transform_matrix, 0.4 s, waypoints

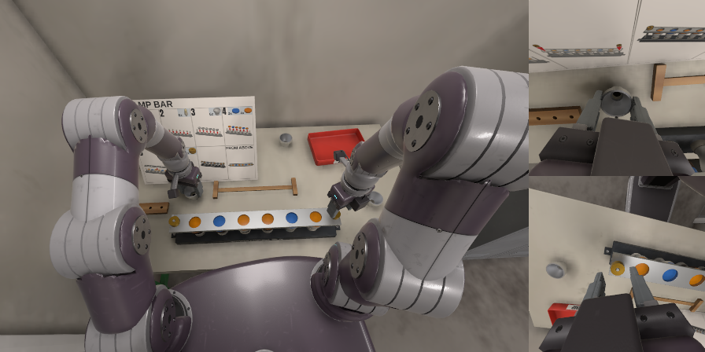R 255 -276 149, 1 0 -100, -25 97 0, 46. L 461 159 39, 0 0 -100, -39 -92 0, 52. Base. Camera 12 -14 739, 55 -10 -83, -19 -98 0
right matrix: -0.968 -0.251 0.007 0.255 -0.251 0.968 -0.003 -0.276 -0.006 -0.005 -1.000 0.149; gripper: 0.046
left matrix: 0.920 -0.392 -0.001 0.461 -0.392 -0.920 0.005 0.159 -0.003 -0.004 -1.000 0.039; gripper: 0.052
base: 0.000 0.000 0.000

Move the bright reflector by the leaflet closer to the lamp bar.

right matrix: -0.968 -0.251 0.007 0.255 -0.251 0.968 -0.003 -0.275 -0.006 -0.004 -1.000 0.149
left matrix: 0.917 -0.400 -0.002 0.448 -0.400 -0.917 0.005 0.140 -0.003 -0.004 -1.000 0.062; gripper: 0.042
